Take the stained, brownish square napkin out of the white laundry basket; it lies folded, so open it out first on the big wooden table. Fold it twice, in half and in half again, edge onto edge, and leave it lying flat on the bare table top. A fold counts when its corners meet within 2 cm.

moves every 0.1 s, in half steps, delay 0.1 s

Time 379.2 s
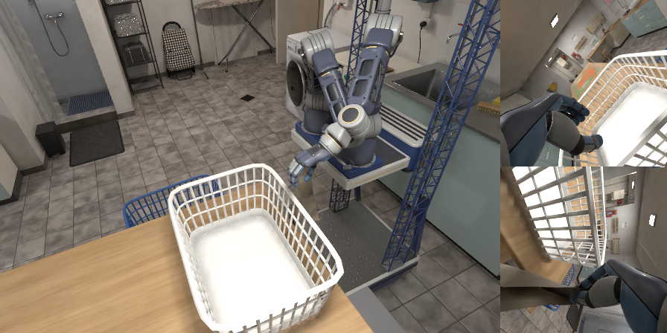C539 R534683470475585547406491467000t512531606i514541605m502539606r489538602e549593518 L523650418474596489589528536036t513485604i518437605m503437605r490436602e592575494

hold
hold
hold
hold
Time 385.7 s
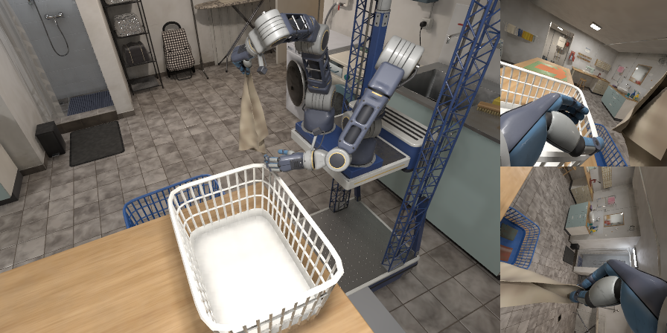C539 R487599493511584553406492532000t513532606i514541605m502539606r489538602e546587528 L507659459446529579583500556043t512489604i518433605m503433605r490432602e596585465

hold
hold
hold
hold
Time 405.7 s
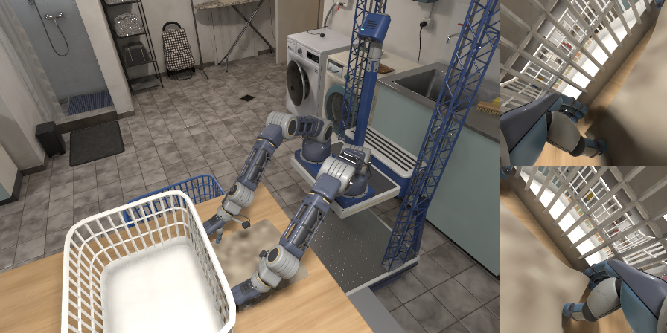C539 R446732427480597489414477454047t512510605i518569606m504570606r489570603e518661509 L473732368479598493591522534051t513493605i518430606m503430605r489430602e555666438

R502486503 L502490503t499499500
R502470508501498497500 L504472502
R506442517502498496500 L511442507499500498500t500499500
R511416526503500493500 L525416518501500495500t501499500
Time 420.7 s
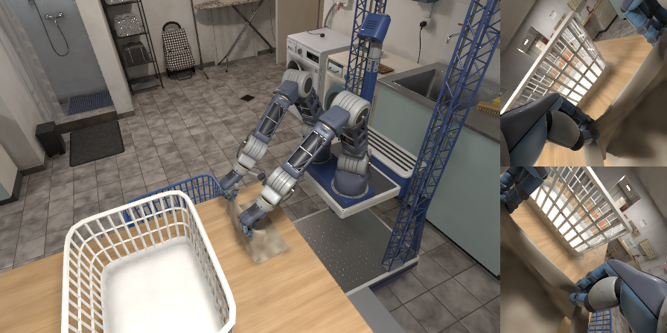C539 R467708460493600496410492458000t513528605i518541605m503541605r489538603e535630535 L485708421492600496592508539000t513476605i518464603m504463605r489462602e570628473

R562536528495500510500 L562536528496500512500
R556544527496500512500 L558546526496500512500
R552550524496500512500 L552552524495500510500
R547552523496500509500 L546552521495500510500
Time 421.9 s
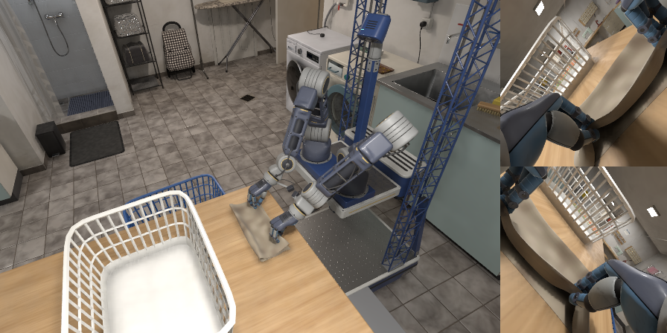C539 R488730470477597489413475458000t513528605i518541605m503541605r489538603e550628530 L505730431477597490589526538000t513476604i518464603m504463605r489462602e600637452

hold
hold
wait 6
R501498502498500501500
hold
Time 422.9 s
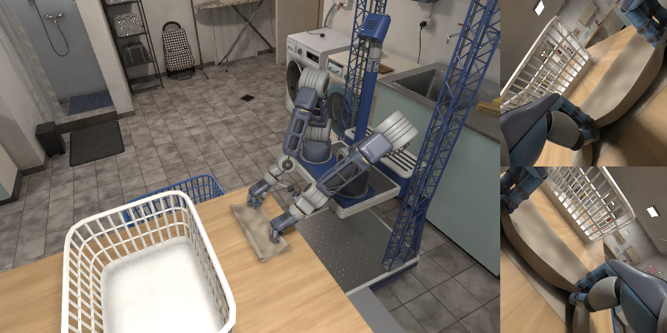C539 R488730470477597489413475458000t513528605i518541605m503541605r489538603e550628529 L506730431477597490589525538000t513476604i518464603m504463605r489462602e600637452

hold
hold
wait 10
R497482499501500497500 L497482499502500499500
R492468498502500496500 L492468498502500496500
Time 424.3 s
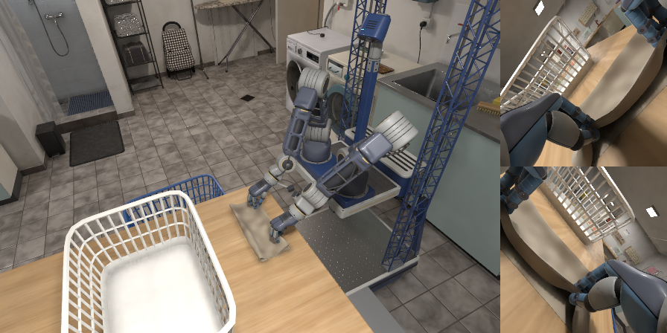C539 R488730470477597489413474459000t512528605i518541605m503541605r489538603e550628529 L506730431477597490589525538000t513476604i518464603m504463605r489462602e600637452

R481468493 L482468494
R476480491 L476480491
R485504495 L485502495498500501500
R501524502498502504500 L501522502498500504500
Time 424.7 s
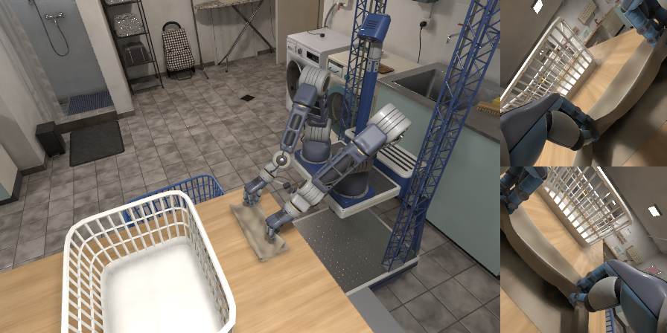C539 R484725468479597490412476458000t512528605i518541605m503541605r489538603e551627531 L502725429478597491589523538000t513476604i518464603m504463605r489462602e596633457

R510528505 L510528505
R513520506498500504500 L512522504498500504500
L509512504
R504504502
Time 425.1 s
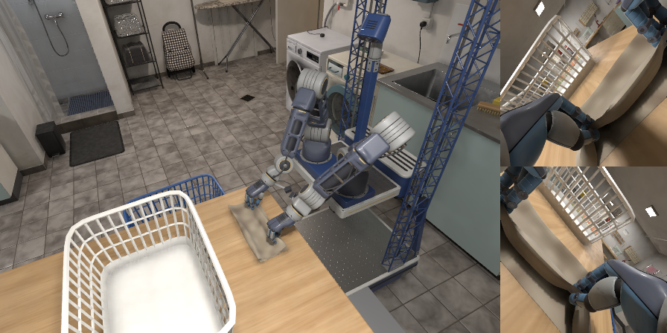C539 R485730469476597489412474459000t512528605i518540605m503541605r489538603e549629529 L503730429476597490589526538000t513476605i518464603m504463605r489462602e598637452

hold
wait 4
Rt501512496i499494498m501497499r500501500 Li499503499m500501499r500499501
Rt501503499i499505501m500507501r500508501 Lt500498499i500492502m499491501r499490502
Rt500489500i500516502m500521502r498524502 Lt500509500i502474504m499479502r499477502
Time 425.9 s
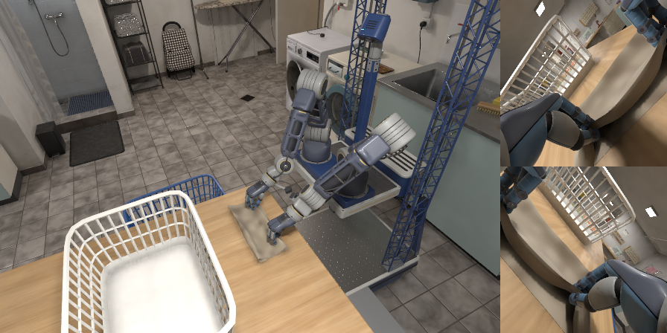C539 R485731469476596489413474459000t513528605i519541605m503541606r489539602e549629528 L503731429476596489589526538001t513476604i518463604m504463605r489461602e598638451

Rt500481500i501526501m500525501r500530500 Lt500515500i500471502m500471502r499472500
Rt500481500i499521500m501522499r500519499 Li500475501m500480500r501479499
Ri499516498r502508498 Li499485497m500486498r502489498
Rr501505499 Lr502495499
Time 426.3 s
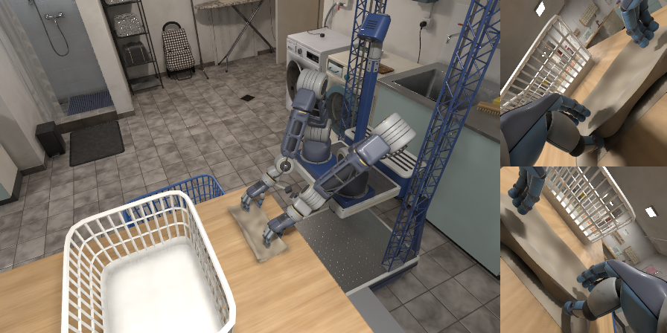C539 R485731469476596489413474459041t513512605i518564606m503567606r488566603e549629528 L503731429476596489589526538040t513489604i518436607m503436606r488433603e598638451

hold
Ri500501500 Lm500498500
hold
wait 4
R493494497 L496492500502500499500
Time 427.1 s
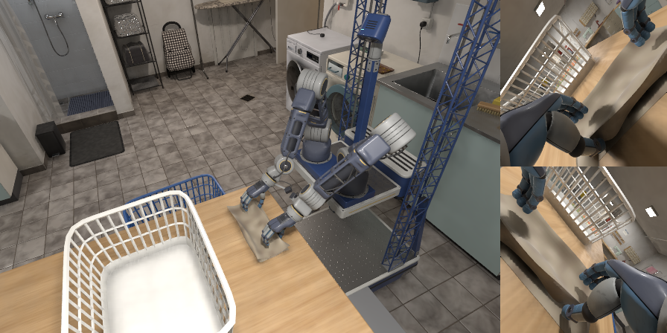C539 R485731469476596489413474459048t513509605i518570605m504570606r489570602e549629528 L503731429476596489589526538048t513491604i518430605m503430605r490430602e598638451

R485488495 L492488498
R485486495 L492484498
R490484495 L493484497
R492482495500498500500 L493482497
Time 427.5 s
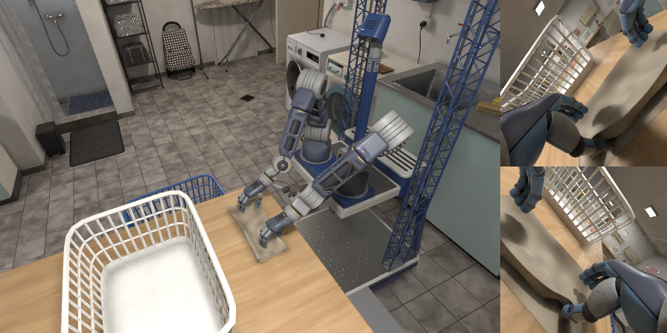C539 R483729468476597489413474459048t513509605i518570605m504570606r489570602e548629528 L502729429476597490589526538048t513491604i518430605m503430605r490430602e597637452

R493480497 L495480499
R498476501 L498476501
R502472503 L502474503
R509468506e520488514 L509470504
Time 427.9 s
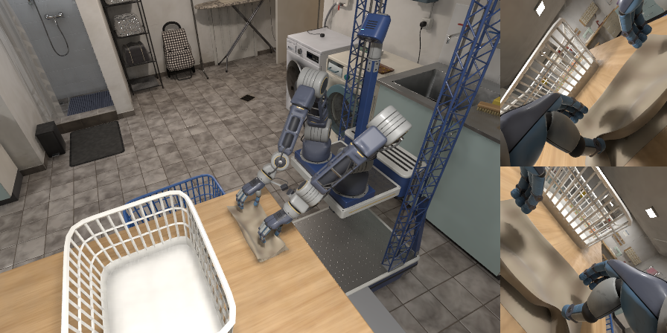C539 R482725467477597489413474458048t513509605i518570605m504570606r489570602e549628530 L500724428477597490589526538048t513491604i518430605m503430605r490430602e596634455

R514470508 L512470504
R513482506 L508480505
hold
R501498502
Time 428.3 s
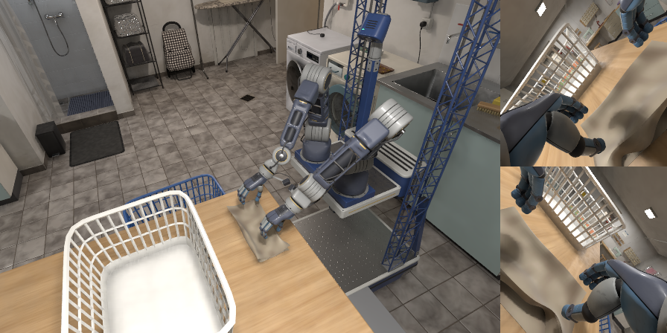C539 R484720468477597488413474459048t513509605i518570605m504570606r489570602e553626533 L502720429477597490589526538048t513491604i518430605m503430605r490430602e598631460

hold
hold
R502494503501494497500 L519504493497500507500
R501488506504486495500 L536512483494500513500
R502482511506476491500 L544528476493500516500
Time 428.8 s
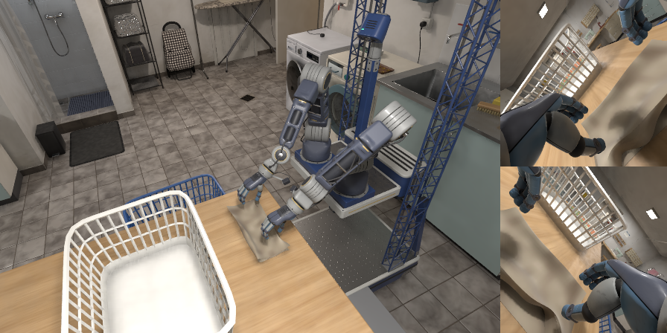C539 R484719468478597489414475456048t513509605i518570605m504570606r489570602e553625534 L504721428474596489588529538048t513491604i518430605m503430605r490430602e600632458

R502480511507468489500 L539540476495500515500
R500482512507466489500 L526540484496500509500
R498482513505464492500 L512532493e520542464
R497488511504466495500 L503520501e505526478
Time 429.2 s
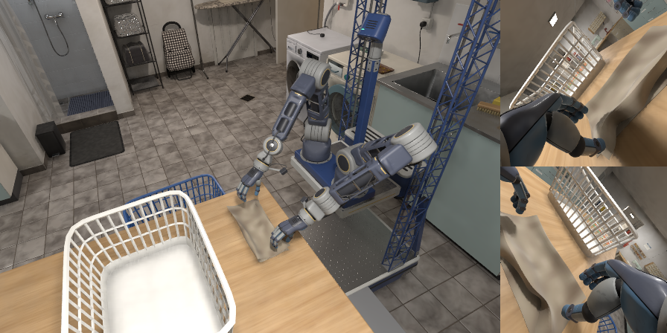C539 R484716470488599490425484436048t513509605i518570605m504570606r489570602e552623539 L510729423466593485585537537048t513491604i518430605m503430605r490430602e614645446

R494490513503468498500 L501512502e500514488
R495492510503466498500 L501506502e499506494
R491492512502464499500e474502518 Le498504497
R493494511502462499500e479504508 L504500495
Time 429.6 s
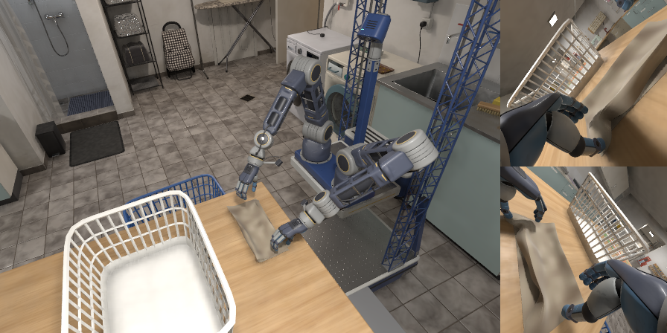C539 R482714473492599490443487419048t513509605i518570605m504570606r489570602e545623546 L511731423466593485585537537048t513491604i518430605m503430605r490430602e614649443

R490494511502462499500e477506505 L506500487
R489496513502464499500 L507500484t499501500
R488496514502464499500 L507498484
R486496515502464499500 L506480487t499502500
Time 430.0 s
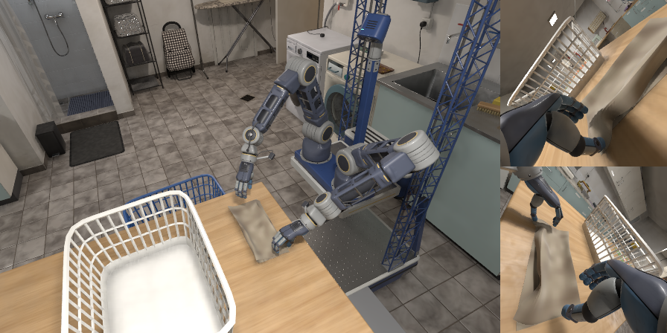C539 R480714475495599490468489406048t513509605i518570605m504570606r489570602e540624548 L511731421466593485585537537047t513490604i518430605m503430605r490430602e615649443

R485498518501464497500 L505456492
R484498524498462497500 L495446503501510497500
R482500528496464498500 L484454512502524492500
R480500533492464498500 L480468517503530489500
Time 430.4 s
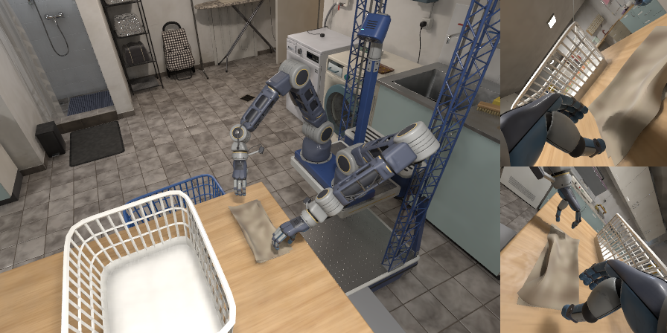C539 R477713478499599489491489401048t513509605i518570605m504570606r489570602e534626548 L511724419466593486587536534049t513492604i518430605m503430605r490430602e616645447

R480502536490464499500 L479478520503534489500t500499500
R475504541489466497500 L479486520502534487500
R475506543488466496500 L479490520502534487500
R473508549484468496500 L478492522502534487500
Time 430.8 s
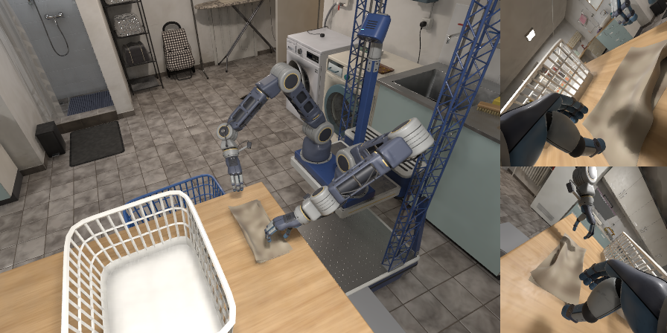C539 R472714487505598482520482404048t513509605i518570605m504570606r489570602e525630549 L506719424474596496596527510048t513491604i518430605m503430605r490430602e612642449

R471510553479472496500 L478496522503534489500
R469516554475480494500 L478498522501534490500
R472522550471490492500 L477498523499534491500
R476526545469496488500 L478498525498536492500
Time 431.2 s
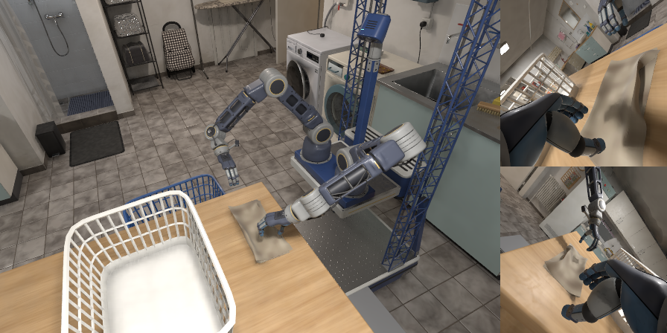C539 R466717497513594468536466413048t513509605i518570605m504570606r489570602e513636553 L502719428482598503597519485048t513491604i518430605m503430605r490430602e605643446

R481530537468498486500 L479498527498536492500
R487538529468498486500 L479500527498534492500
R490544522468496486500 L479502527495534491500
R495544510474496488500 L479502527496534493500
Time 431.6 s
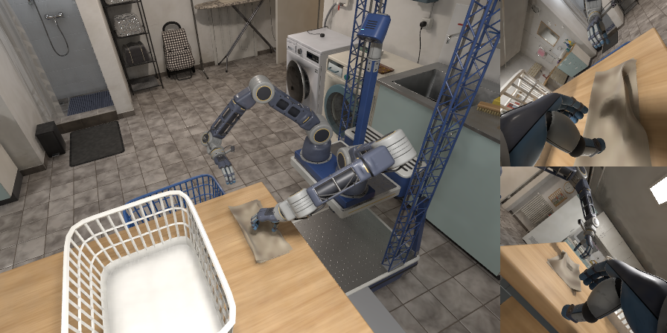C539 R462725503522582448533443425048t513509605i518570605m504570606r489570602e501646560 L497719434489599505591512460048t513491604i518430605m503430605r490430602e598646442

R500540500480498491500 L477502528496536493500
R506534494487500494500 L479502527496536493500
R506528494491502496500 L480502529497536495500
R504522495493500497500 L482510528495536496500
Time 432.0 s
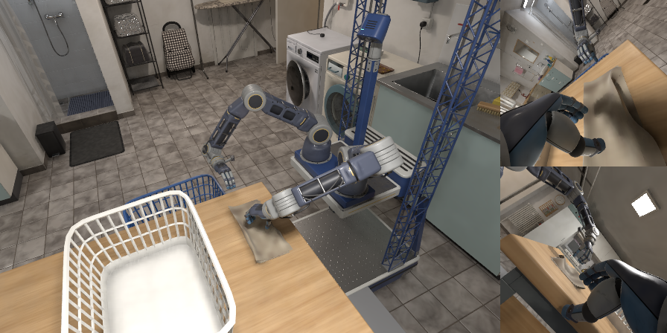C539 R462733503528573437530431434048t513509605i518570605m504570606r489570602e492657563 L492720440495600504578506437048t513491604i518430605m503430605r490430602e589650439

R503514498496500498500 L482516528496534498500
R502506499 L485520525496530498500
L489518521496526498500
L494510513499516498500
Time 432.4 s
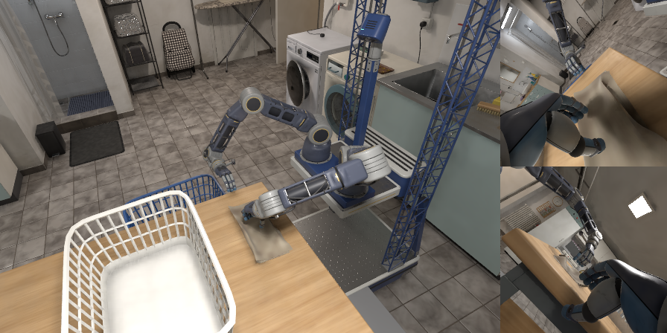C539 R462735502529571436529429435048t513509605i518570605m504570606r489570602e490660563 L489723444498600502562503422048t513491604i518430605m503430605r490430602e580655436

L499502505500506500500
hold
L501498502
hold
L500512500500502500500
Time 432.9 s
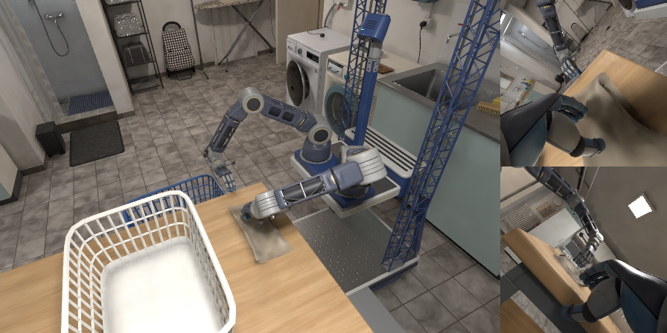C539 R462735502529571436529429435048t513509605i518570605m504570606r489570602e490660563 L488725446499600502556502417048t513491604i518430605m503430605r490430602e577657436

L500530500500506500500
L498536501499508498500
L498528501499508498500
L500518500
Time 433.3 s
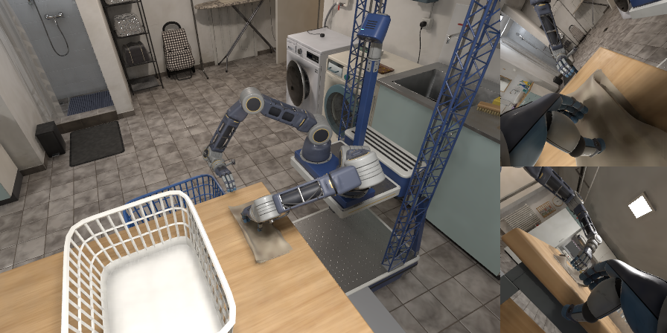C539 R462735502529571436529430435048t513509605i518570605m504570606r489570602e490660563 L487730446499600502553502415048t513491604i518430605m503430605r490430602e575660434

L502510499500502500500
L500506500
L501504502498502501500
hold
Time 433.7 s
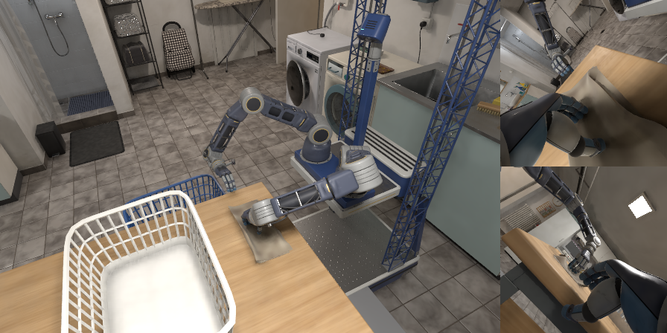C539 R462735502529571436529430435048t513509605i518570605m504570606r489570602e490660563 L487733446500600502551501414048t513491604i518430605m503430605r490430602e574662433

hold
hold
L501498502
L498500508
L493500519
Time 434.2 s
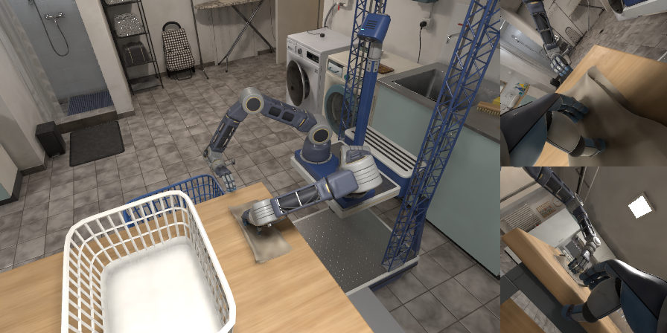C539 R462735502529571436529430435048t513509605i518570605m504570606r489570602e490660563 L487734446499600501551501414048t513491604i518430605m503430605r490430602e574662433

L487502533
L483502545
L478500556t500499500
L473500563
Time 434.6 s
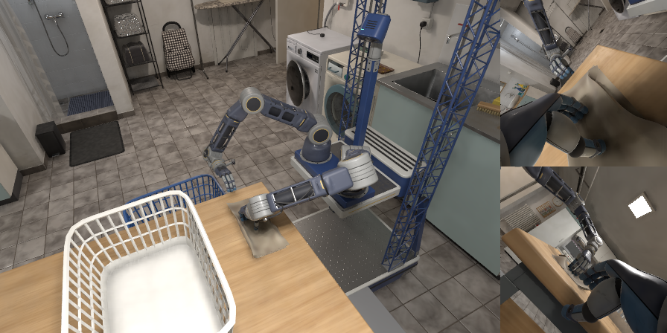C539 R462735502529571436529430435048t513509605i518570605m504570606r489570602e490660563 L484734453500600501551501414049t512492604i518430605m503430605r490430602e571661435

L472500569
L472500569
L477500558t501498500
L481500546
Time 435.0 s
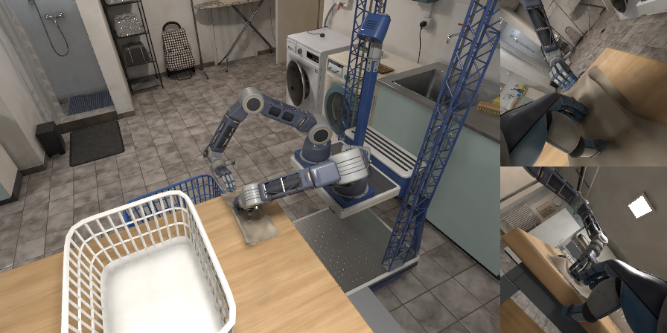C539 R462735502529571436529430435048t513509605i518570605m504570606r489570602e490660563 L478734465500600501551501414049t512492604i518430605m503430605r490430602e564658439

L487500533m501500501
L492502521t500497501
L497502511
Lm500498501
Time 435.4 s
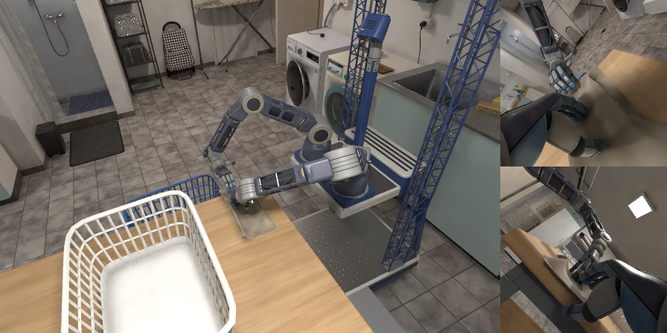C539 R462735502529571436529430435048t513509605i518570605m504570606r489570602e490660563 L474734473499600501551501414049t513493605i518430605m504432605r490430602e560657441

hold
Lt500499500i500501500m499500500r500503500
Rt500505500i500495500m500495500r500495500 L501502502t501493499i500505500m500503499r500507500
L500502507t501486498i500508499m500504499
Rt500505500i500495500m500495500r500495500 L499502510t501484498i500509499m500505499
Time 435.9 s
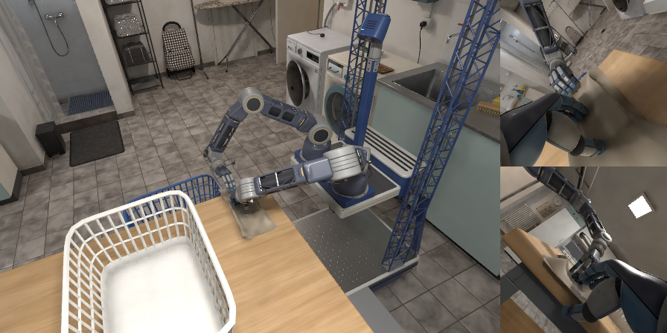C539 R462735502529571436529430435047t513510605i518569605m504569606r489570602e490660563 L474734473500600500551501414048t512492605i518432605m504432605r490433602e560657442

R503496501t500504500i500495500m500494500r500495500 L500502507t501489499m500506500r500505500
Rt500504500i500495500m500494500r500495500 L499498503t500495500i500504500m500505500r500506500
R503496501t500504500i500495500m500494500r500495500 L500482500t500499500m500504500r500507500
R501496502t500505500i500495500m500494500r500495500 L503464498m500503500r500506500
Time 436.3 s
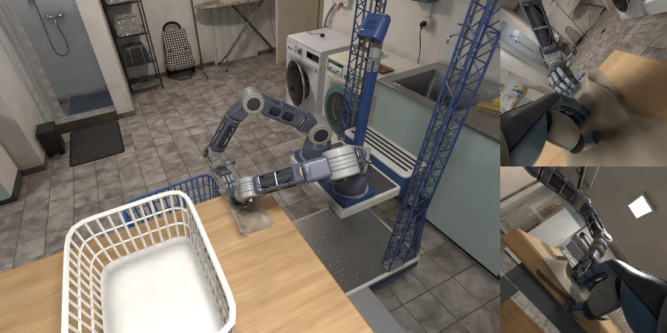C539 R462735502529571436529430435034t513515605i517562605m504562606r489563602e490660563 L474734475500600501551501414028t513480604i518440604m504438605r490440602e559657442

Rt500505500i500495500m500494500r500495500 L513442490503498501500t500508501i500493501m500494501r500494500
R501496502t500505500i500495500m500494500r500494500 L523432479503494501500t500512501i500489501m500490501r500490500
R502496499t500505499i500495500m500494499r500494500 L530444472501490502500
Rt500505499i500495500m500494499r500494500 L522474482r500492500
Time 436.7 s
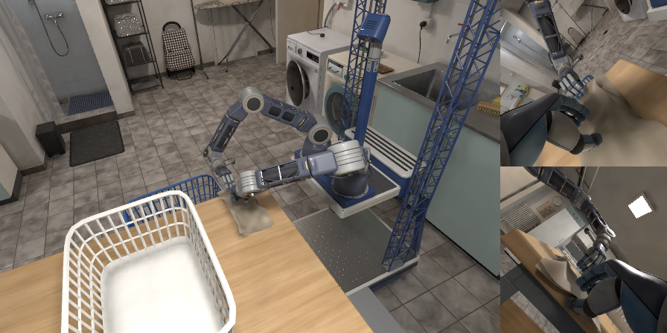C539 R462735502529571436529429435023t513520605i517557605m504555606r489557602e490660563 L475725473499600502552502414033t513483604i518438605m504437605r490440602e564652443

Rt499505500i500495500m500495500r500494500
Ri500495500m500496500r500494500
Rt500503500i500495500m500495500r500494500
Rt500505500i500495500m499495500r500494500 L503498501
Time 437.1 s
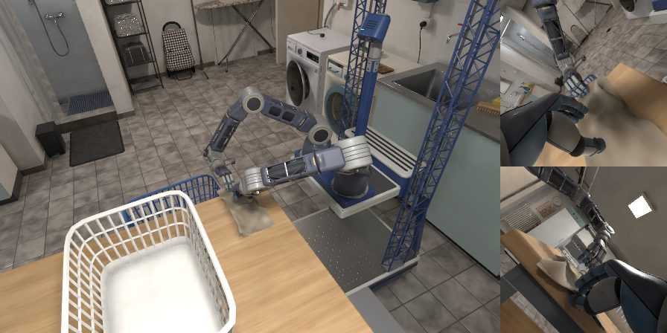C539 R462735502529571436529430435010t512526605i517550605m504548605r489549603e490660563 L478721470499600502555502416048t513491605i518431606m504431606r490431602e568650444

Rt500505500i500495500m499495500r500494500
Rt500505500i500494500m500495500r500494500
Rt500505500i500494499m500494500r500495499
Rt500506500i500494499
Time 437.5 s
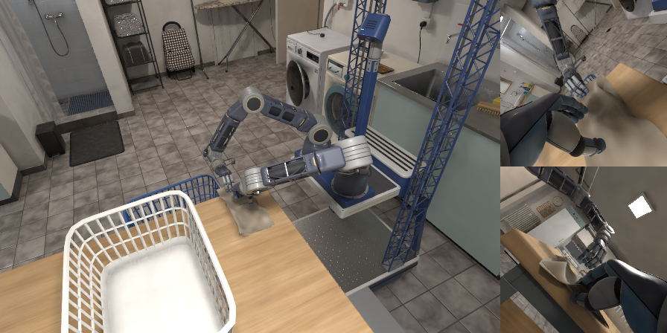C539 R462735502529571436529429435001t513530605i518544606m503543606r489542603e490659563 L479721470499600502555502416048t513491605i518431606m504431606r490430602e568650444

Rt500508499m500497499
Rt501508498m501495498
Rt501515495i499492497m501493497
Rt502520493i499489496m501492496
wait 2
Rt501521493
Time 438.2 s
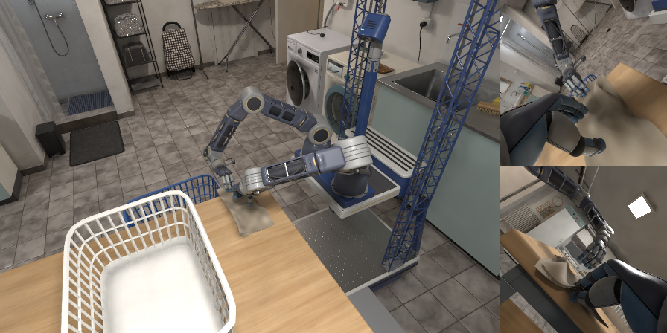C539 R462734502529571436529429435000t514530606i520542606m502541607r489539602e490659563 L479721470499600502555502416048t513491605i518431606m504431606r490430602e568650444

Rt501521492
Ri496489495 L503494498
L517482485500496500500
R503498501 L534468468500490500500
R504490500 L554456451501484502500
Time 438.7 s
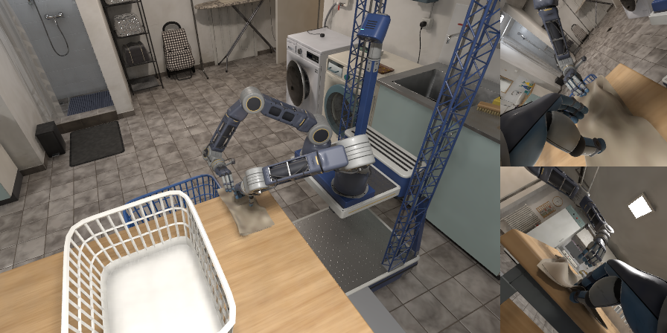C539 R462734502529571436529429435000t512531606i516543606m502541607r489539602e490659563 L481718468499600502557502418048t513491605i518431606m504431606r490430602e570649444

R503480498503500501500 L567450441501480502500
R504464495504500502500 L578452439503476501500
R506450491507500503500 L583458440503474501500
R506430491510500505500 L589464442504472502500
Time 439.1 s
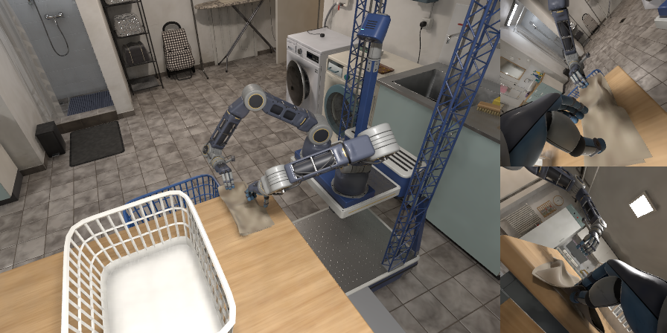C539 R463731501528572437529431434000t512531606i516543606m502541607r489539602e492656562 L493710457497600502567504426048t513491605i518431606m504431606r490430602e587642446

R506416491516500507500t502520493 L591468445504472502500
R506408491520500509500 L593472446502472503500
R506408491522500510500 L590474448502472503500
R505406492523500512500 L578478455502476503500
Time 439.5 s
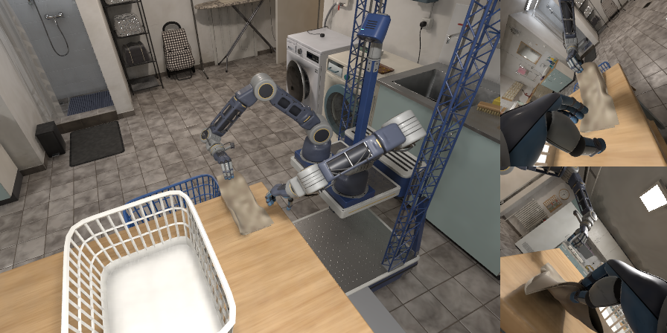C539 R464712499524581447533442426000t512532606i516543606m502541607r489539602e503644560 L514702443494600504582507444048t513491605i518431606m504431606r490430602e607637453

R504408495523500512500 L563484464501482502500
R504408495525500511500 L544490473502486499500
R503408498525500511500 L531492481502490499500
R503408498523500512500 L518494491500494500500
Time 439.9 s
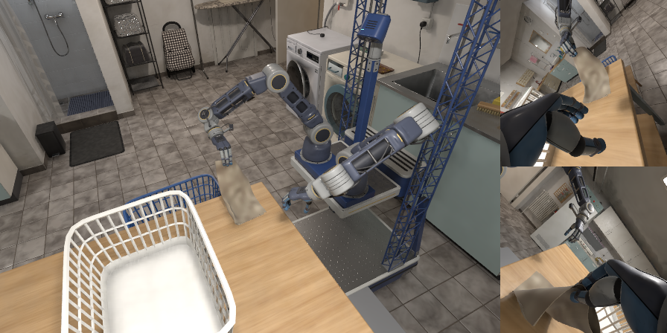C539 R464693499517591463537459417000t512532606i516544606m502541607r489539602e515634558 L526699436492600504589509455048t513491605i518431606m504431606r490430602e618635460

R503410498523500512500
R503420498522500510500
R503432498519500507500
R502446499513500506500
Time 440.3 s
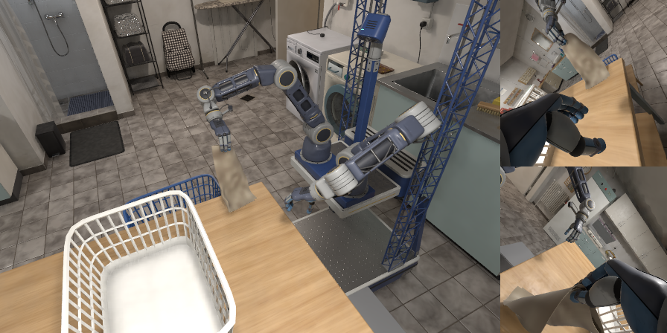C539 R464677498510597477540475412000t512532606i516544606m502541607r489539602e522629556 L527699435492600504590509457048t513491605i518431606m504431606r490430602e620635461

R503458501510500505500
R503470501509500504500
R503478501507500503500 L503498501
hold
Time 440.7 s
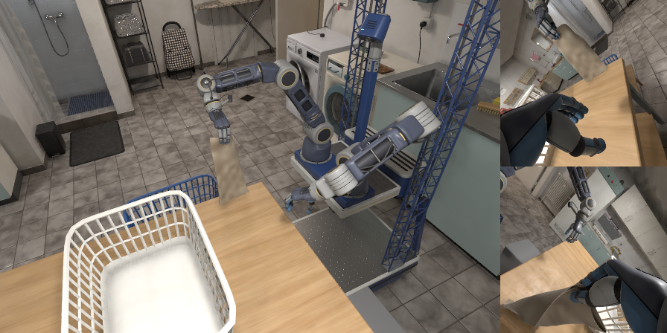C539 R464668498506599486540485410000t512532606i516544606m502541607r489539602e524629555 L527699435492600504590509457048t513491605i518431606m504431606r490430602e620635461

R501496502
R501498502
hold
hold
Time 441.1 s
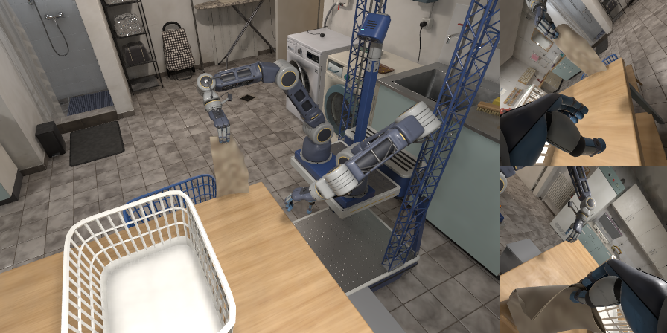C539 R464666498506599487540486410000t512532606i516544606m502541607r489539602e524629554 L528699435492600504590509457048t513491605i518431606m504431606r490430602e620635461

hold
hold
hold
hold
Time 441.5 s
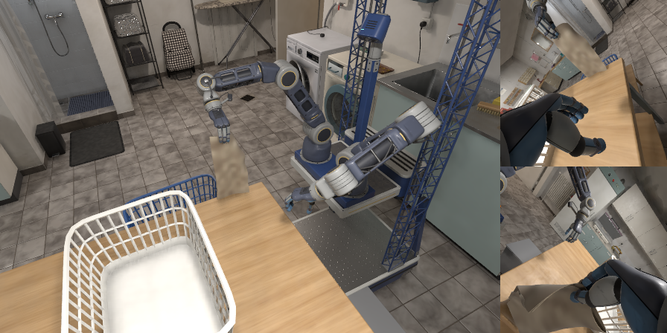C539 R464666498506599487540486410000t512532606i516544606m502541607r489539602e524629554 L528699435492600504590509457048t513491605i518431606m504431606r490430602e620635461

hold
hold
hold
hold
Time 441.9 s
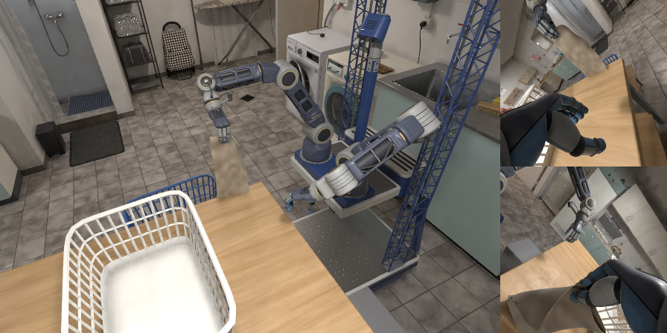C539 R464666498506599487540486410000t512532606i516544606m502541607r489539602e524629554 L528699435492600504590509457048t513491605i518431606m504431606r490430602e620635461

hold
hold
hold
hold
